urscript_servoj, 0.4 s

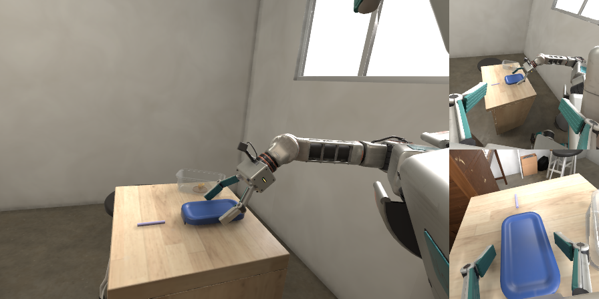R joints 142 97 -118 126 -90 50 -36, 581 -374 27, 54 53 -65, 71 -71 0, 122. L joints 138 39 -46 123 -91 82 5, 409 19 420, 25 -83 -50, -96 -27 -2, 144. Torso joints 117. Camera 339 196 355, 36 -90 -25, -91 -40 10
servoj([2.4808, 1.6917, -2.0662, 2.1961, -1.5715, 0.8659, -0.6295]) # right
rq_move(39) # right
servoj([2.4049, 0.6894, -0.7990, 2.1541, -1.5918, 1.4357, 0.0954]) # left
rq_move(0) # left
set_torso([0.117])

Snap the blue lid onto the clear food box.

servoj([2.4756, 1.6902, -2.0691, 2.1946, -1.5708, 0.8580, -0.6303]) # right
rq_move(103) # right
